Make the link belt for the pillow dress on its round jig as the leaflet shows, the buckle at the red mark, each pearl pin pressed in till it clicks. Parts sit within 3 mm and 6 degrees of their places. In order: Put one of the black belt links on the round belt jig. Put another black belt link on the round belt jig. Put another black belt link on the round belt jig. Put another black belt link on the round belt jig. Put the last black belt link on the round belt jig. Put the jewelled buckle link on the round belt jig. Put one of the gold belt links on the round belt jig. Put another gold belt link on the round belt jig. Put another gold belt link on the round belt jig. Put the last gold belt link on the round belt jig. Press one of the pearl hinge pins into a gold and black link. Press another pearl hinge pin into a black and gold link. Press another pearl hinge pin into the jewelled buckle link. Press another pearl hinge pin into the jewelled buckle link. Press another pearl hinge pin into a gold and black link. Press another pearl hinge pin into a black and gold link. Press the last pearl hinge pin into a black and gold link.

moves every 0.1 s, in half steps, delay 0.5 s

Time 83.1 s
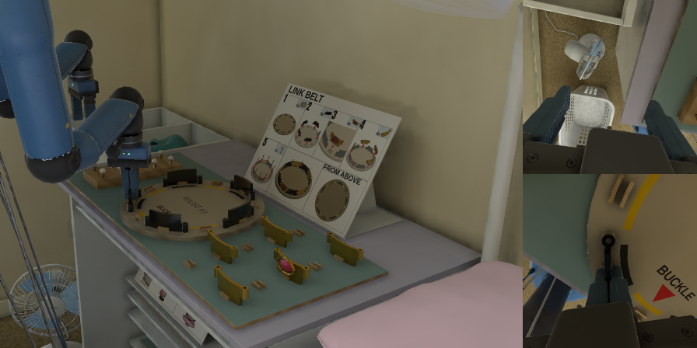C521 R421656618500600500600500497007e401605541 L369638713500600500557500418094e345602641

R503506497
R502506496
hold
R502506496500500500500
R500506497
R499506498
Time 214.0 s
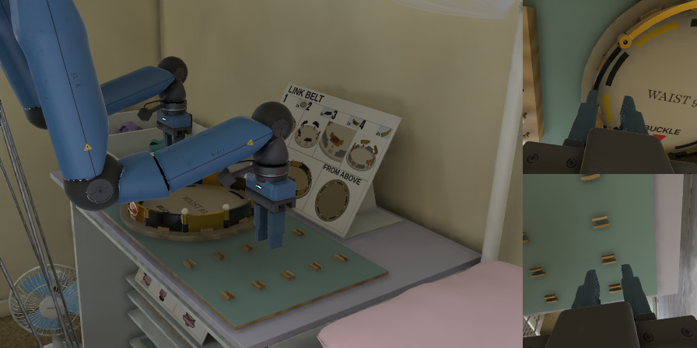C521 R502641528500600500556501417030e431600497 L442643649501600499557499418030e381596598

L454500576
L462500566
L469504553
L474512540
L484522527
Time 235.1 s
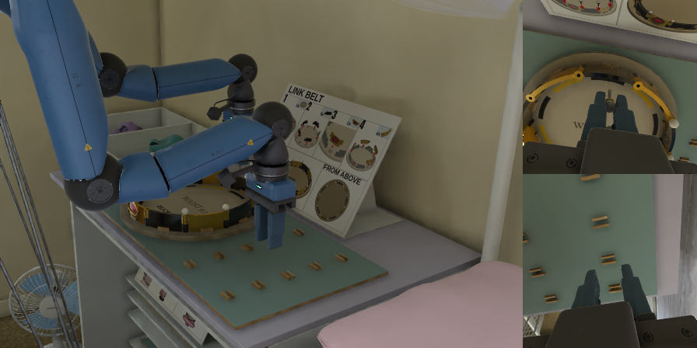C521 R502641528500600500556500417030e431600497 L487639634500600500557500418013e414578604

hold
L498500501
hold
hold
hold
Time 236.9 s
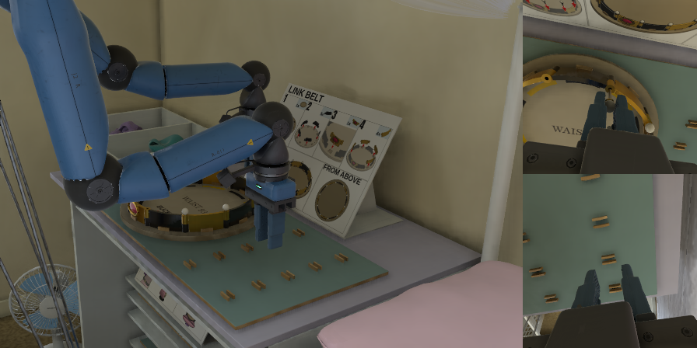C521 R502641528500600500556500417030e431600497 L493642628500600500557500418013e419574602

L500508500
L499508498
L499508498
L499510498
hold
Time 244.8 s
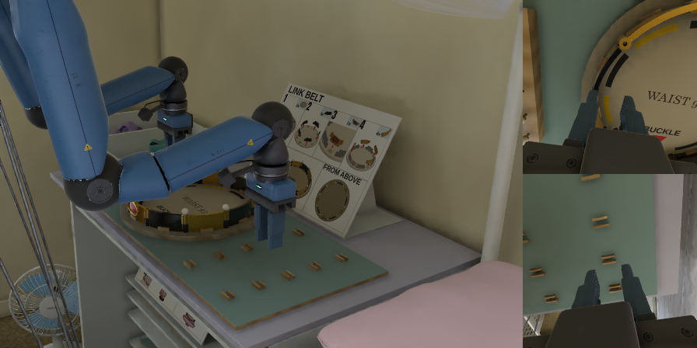C521 R502641528500600500556501417030e431600497 L441643647501600499557499418030e379596598

L409502535
L411500534
L421500528
L433502526
L447506521
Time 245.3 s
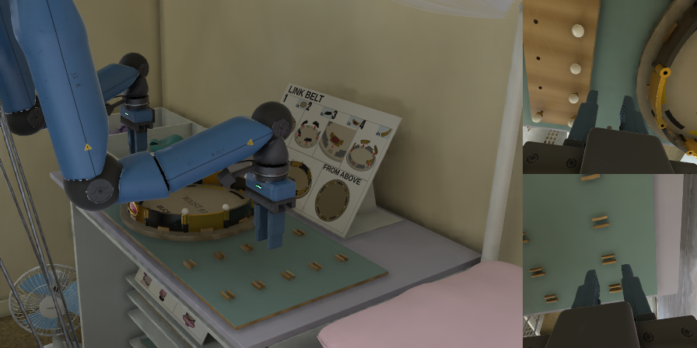C521 R502641528500600500556501417030e431600497 L416643657501600499557499418030e368599595

L459512517
L472520511
L482528507
L491530502
L497532500
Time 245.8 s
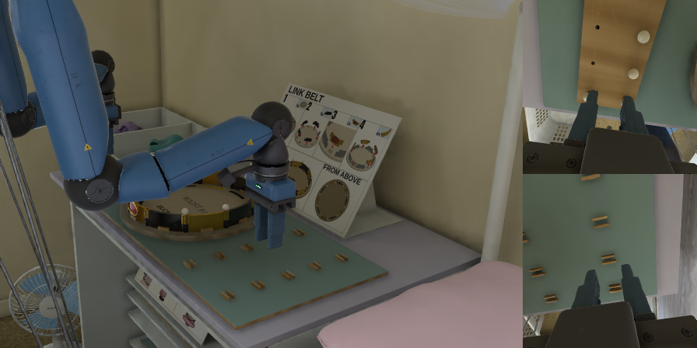C521 R502641528500600500556501417030e431600497 L393644665501600499557499418030e363599593

L500528500
L500520500
L500514500
L499510498
L500506500
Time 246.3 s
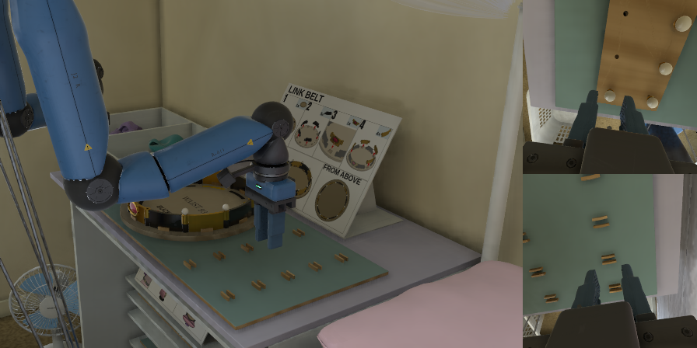C521 R502641528500600500556500417030e431600497 L386650668500600499557499418030e362600593

hold
hold
hold
L502496499500500500494
L502494499500500500470
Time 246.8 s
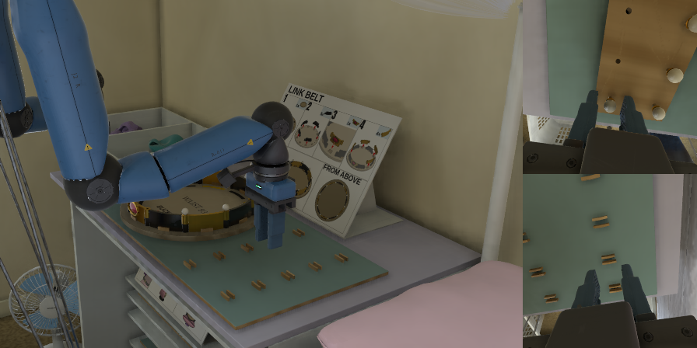C521 R502641528500600500556500417030e431600497 L386655668500600499557499418030e362600592

hold
hold
hold
hold
hold
hold
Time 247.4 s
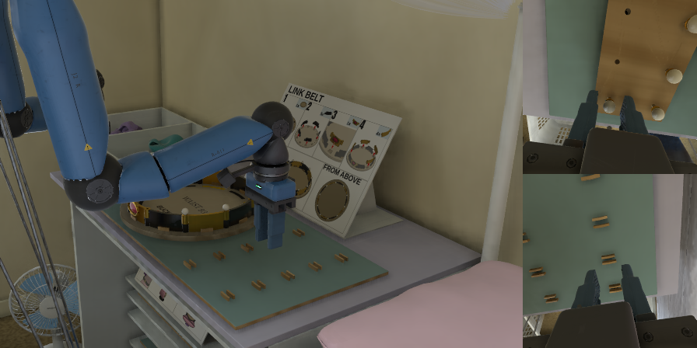C521 R502641528500600500556500417030e431600497 L386655668500600500557500418030e362600592

hold
L499496498
L499490498
L500484500
L500480500
L500476500
L500472500
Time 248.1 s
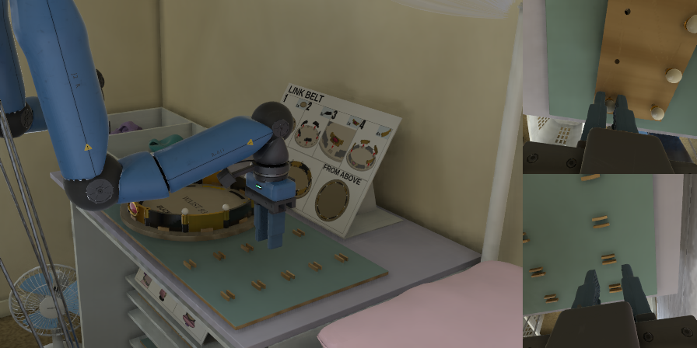C521 R502641528500600500556500417030e431600497 L386655668500600500557500418013e362600592

L500466500
L502462499
L505464493
L508468485
L517476470
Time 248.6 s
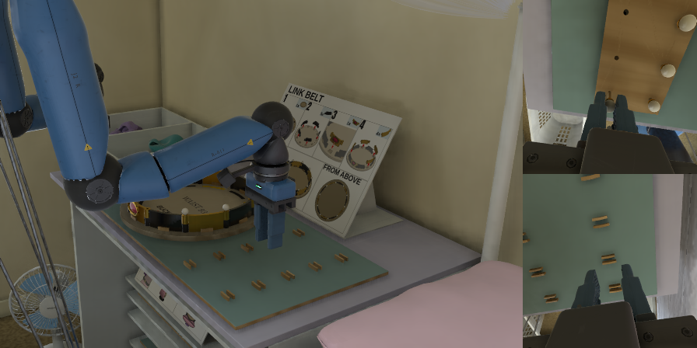C521 R502641528500600500556500417030e431600497 L386650668500600500557500418013e362600592

L528484455
L536492441
L544498426
L552500416
L554500412
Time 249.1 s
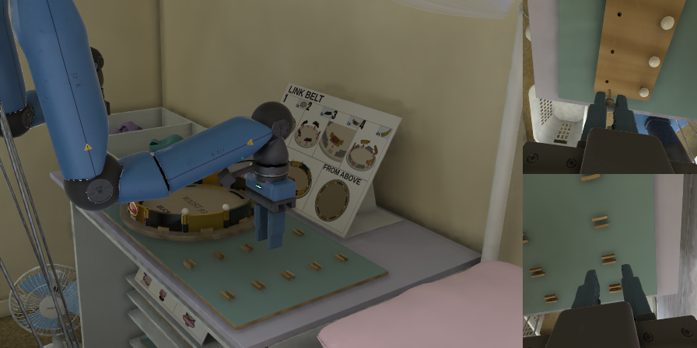C521 R502641528500600500556500417030e431600497 L387641667500600500557500418013e362600593

L554500409
L554498409
L553500411
L553500411
L554500412
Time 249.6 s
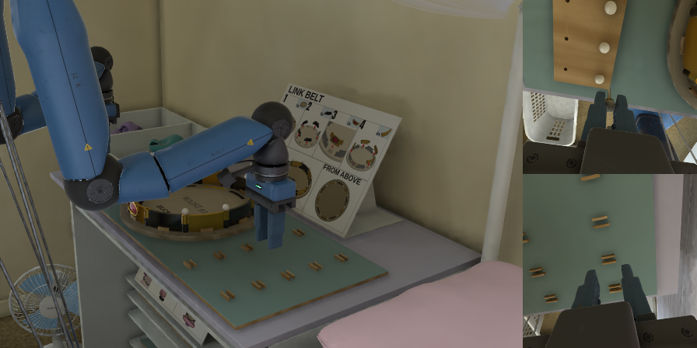C521 R502641528500600500556500417030e431600497 L398639649500600500557500418013e359600582

L554500412
L555502414
L555502414
L552500416
L549498422
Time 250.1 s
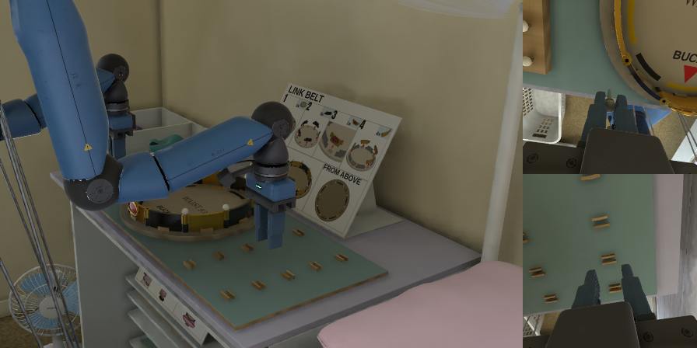C521 R502641528500600500556500417030e431600497 L413639624500600500557501418013e352600576

L542500433
L534502447
L523504465
L514504480
L508504491
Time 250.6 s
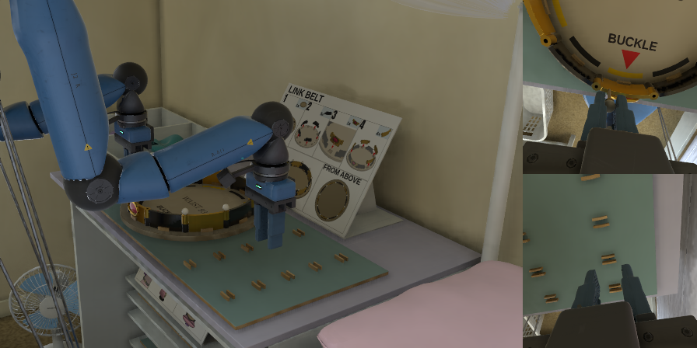C521 R502641528500600500556500417030e431600497 L427639600500600500557501418013e353600580

L502506499
L500504500
hold
hold
hold
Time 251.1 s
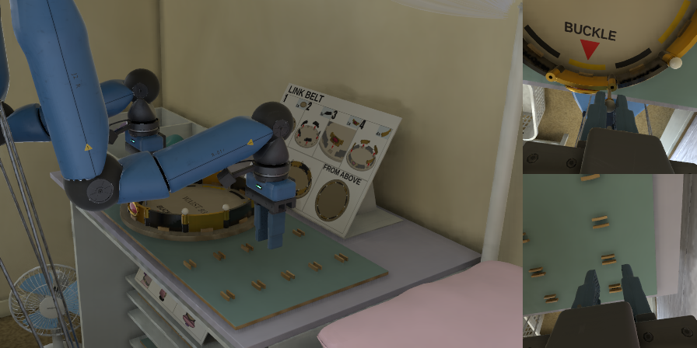C521 R502641528500600500556500417030e431600497 L435640588500600500557500418013e358600581

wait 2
L500502500
hold
L497502500
L498504501
L500504500
L500504500
L500504500
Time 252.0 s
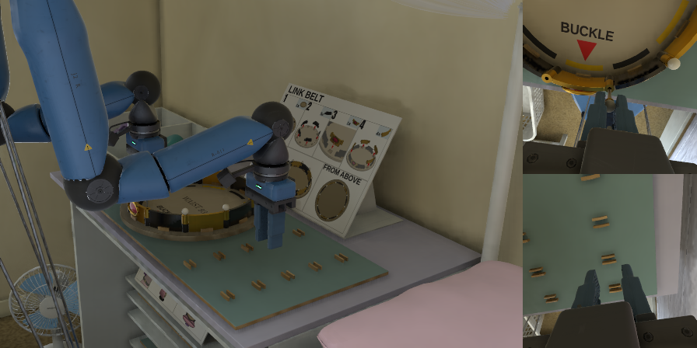C521 R502641528500600500556500417030e431600497 L435641587500600500557500418013e358600581

L500506500
L500506500
L499508498
L500508500
L500508500
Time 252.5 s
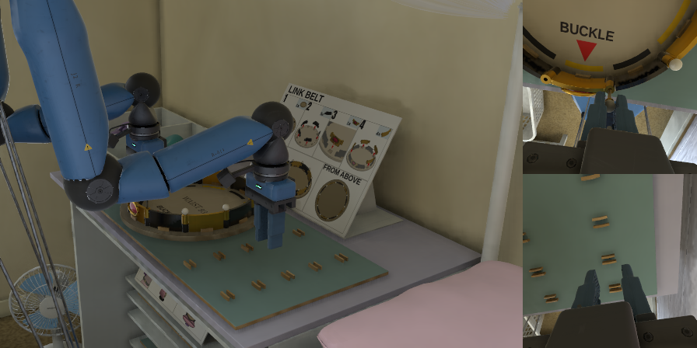C521 R502641528500600500556500417030e431600497 L435642587500600500557500418013e358600581

L500508500
L500508500
L500508500
L500508500
hold
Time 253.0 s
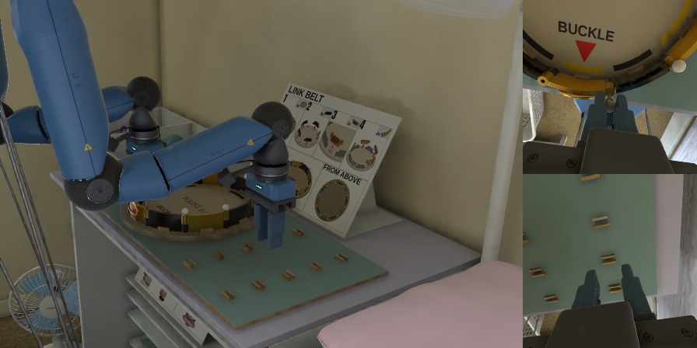C521 R502641528500600500556500417030e431600497 L435644587500600500557500418013e357600581

hold
hold
L500504500
L500508500
L500508500
